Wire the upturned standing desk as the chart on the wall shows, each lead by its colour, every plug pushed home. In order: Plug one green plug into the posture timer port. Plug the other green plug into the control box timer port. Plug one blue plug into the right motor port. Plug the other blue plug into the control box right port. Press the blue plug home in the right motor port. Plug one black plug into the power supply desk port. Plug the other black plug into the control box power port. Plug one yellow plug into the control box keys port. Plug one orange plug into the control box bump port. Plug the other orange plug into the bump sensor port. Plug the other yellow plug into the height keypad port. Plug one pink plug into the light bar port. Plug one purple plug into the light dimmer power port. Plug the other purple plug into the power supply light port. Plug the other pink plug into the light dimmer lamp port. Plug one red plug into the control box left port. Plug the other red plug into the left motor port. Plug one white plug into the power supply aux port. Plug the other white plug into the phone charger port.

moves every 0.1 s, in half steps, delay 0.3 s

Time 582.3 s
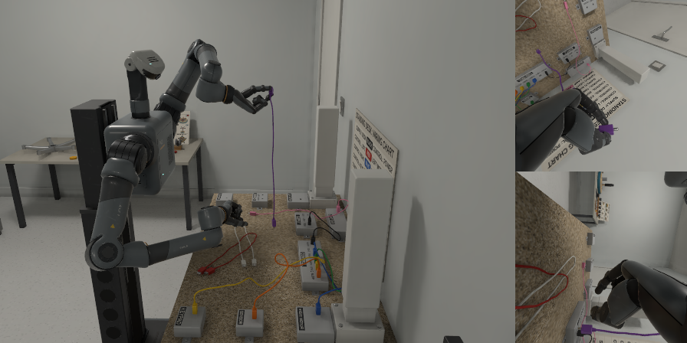C519 R487672595575553540464481591011t517527623i525566625m506544575r487540566e395649500 L511556617592464516467408481004t517469624i524442625m506455564r486457556e445526678

hold
hold
hold
hold
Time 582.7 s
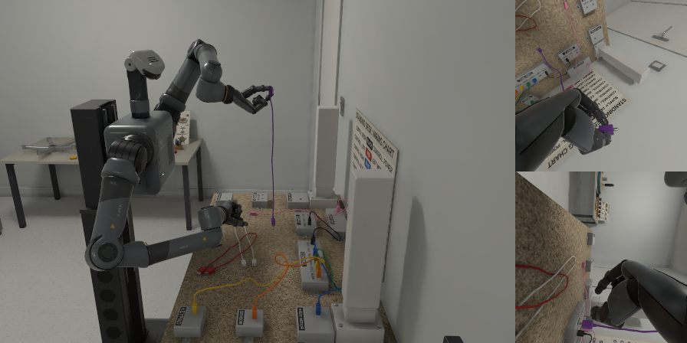C519 R487672595575553540464481591011t517527623i525566625m506544575r487540566e395649500 L511556617592464516467408481004t517469624i524442625m506455564r486457556e445526678

hold
hold
hold
hold
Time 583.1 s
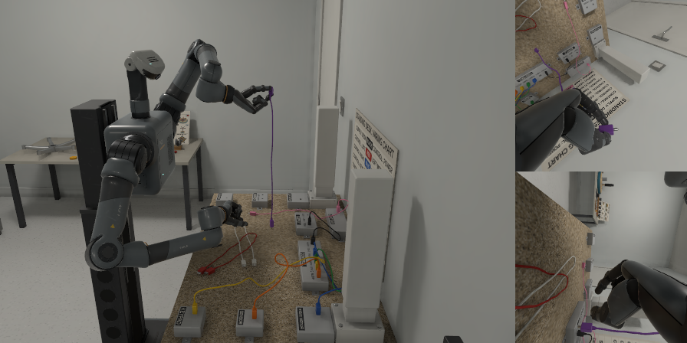C519 R487672595575553540464481591011t517527623i525566625m506544575r487540566e395649500 L511556617592464516467408481004t517469624i524442625m506455564r486457556e445526678

hold
hold
hold
hold
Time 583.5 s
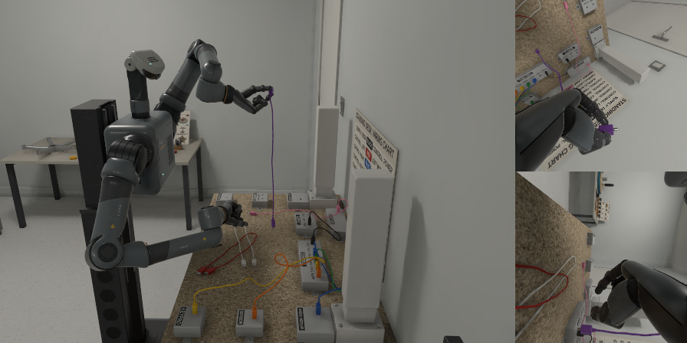C519 R487672595575553540464481591011t517527623i525566625m506544575r487540566e395649500 L511556617592464516467408481004t517469624i524442625m506455564r486457556e445526678

hold
hold
hold
hold
